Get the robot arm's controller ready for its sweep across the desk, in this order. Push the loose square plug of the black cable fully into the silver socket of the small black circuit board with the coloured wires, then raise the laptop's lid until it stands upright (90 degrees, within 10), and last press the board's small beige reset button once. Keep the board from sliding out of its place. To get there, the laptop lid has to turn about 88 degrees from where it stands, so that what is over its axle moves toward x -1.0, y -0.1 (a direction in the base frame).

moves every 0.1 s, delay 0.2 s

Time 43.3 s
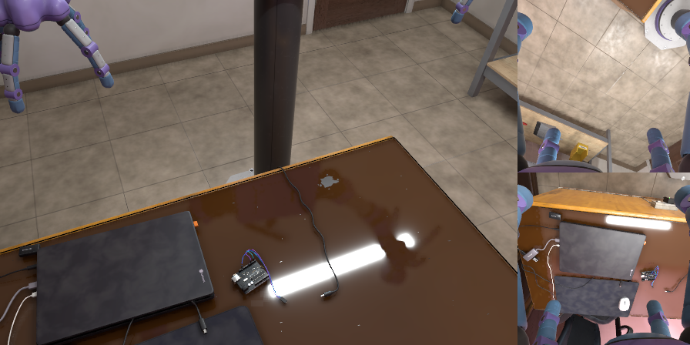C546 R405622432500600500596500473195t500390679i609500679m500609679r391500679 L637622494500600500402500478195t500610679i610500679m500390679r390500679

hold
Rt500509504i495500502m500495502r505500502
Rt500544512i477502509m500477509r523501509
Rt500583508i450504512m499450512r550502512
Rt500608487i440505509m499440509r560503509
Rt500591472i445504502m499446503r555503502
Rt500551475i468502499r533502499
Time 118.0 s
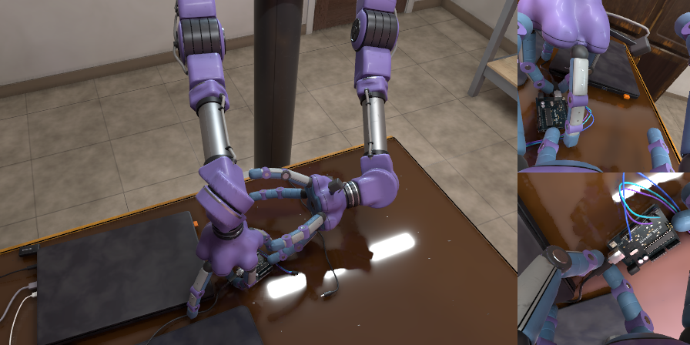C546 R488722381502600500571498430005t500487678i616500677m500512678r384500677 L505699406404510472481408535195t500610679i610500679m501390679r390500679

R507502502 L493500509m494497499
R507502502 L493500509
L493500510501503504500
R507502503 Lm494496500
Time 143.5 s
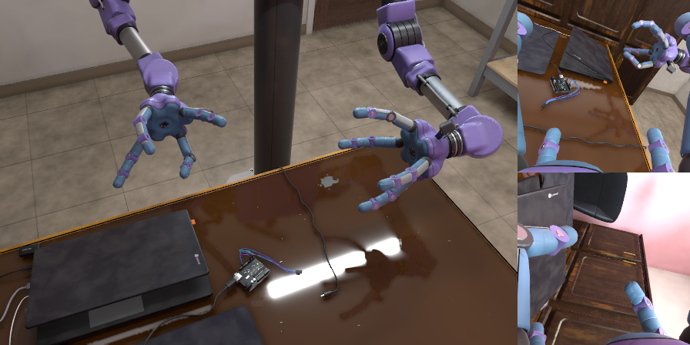C546 R452675425520509402448417482090t500445679i646500657m500555679r355500658 L556671421403507476485408535195t500610679i610500679m500391679r390500679

hold
hold
R498501498501501501500t500499500
R497502496502503502500m500501500
R495503492504504503500t500499500
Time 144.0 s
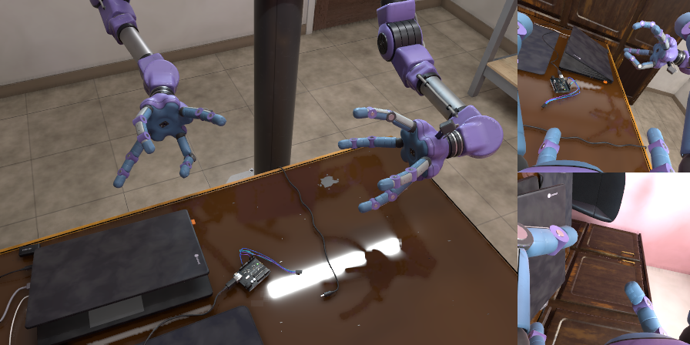C546 R452675426520508402448417482090t500445679i646500657m500555679r355500658 L556671421403507476485408535195t500610679i610500679m500391679r390500679

R495504488506505504500t500498500m500502500
R495504485508505505500
R496504485509504506500t500498500m500502500
R497504483510503506500
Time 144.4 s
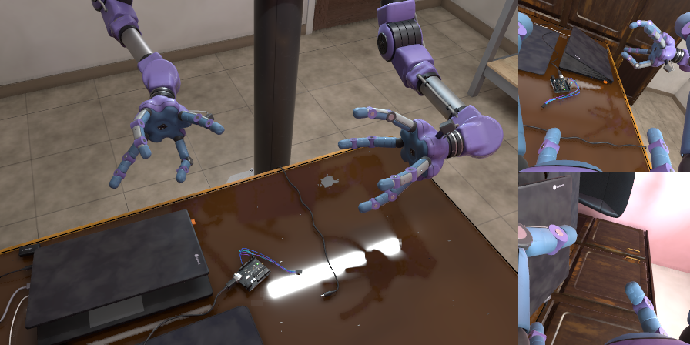C546 R449677421513515402451415480093t500444679i646500657m500556679r355500658 L556671421403507476485408535195t500610679i610500679m500391679r390500679

R499505480511503506500t500498500m500502500
R501505477513502507500
R504506474515501508500t500498500m500502500
R506507471516499509500
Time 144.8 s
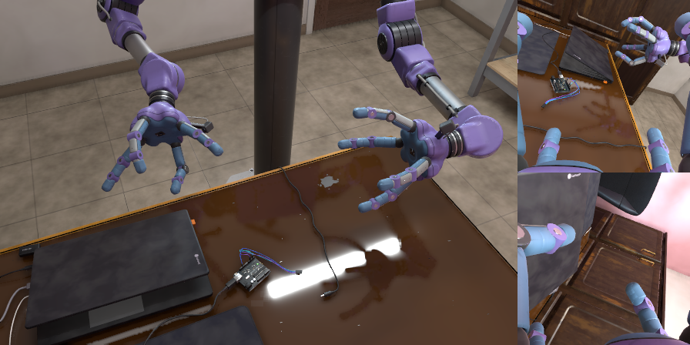C546 R448679414507530405457415470097t500442679i646500657m500558679r355500658 L556671421403507476485408535195t500610679i610500679m500391679r390500679

R508506470517498509500t500498500m500502500
R509506470518496508500t500499500
R510505470518495508500t500498500m500502500
R509505471518494508500t500499500
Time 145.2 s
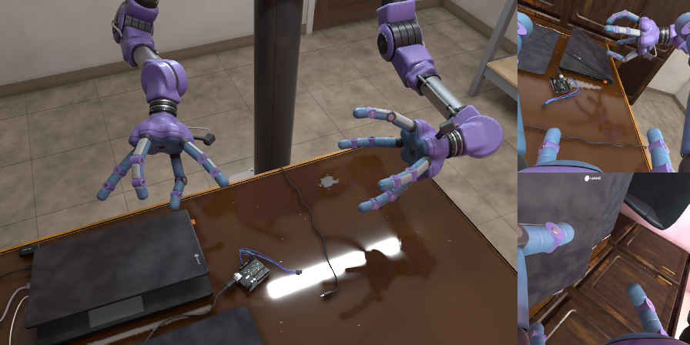C546 R451683402503552415469419450101t500440679i646500657m500560679r355500658 L556671421403507476485408535195t500610679i610500679m500391679r390500679

R508505473517494508500t500498500m500502500
R507507476517494507500
R507508478517494507500t500498500m500502500
R506508480518494507500m500502500
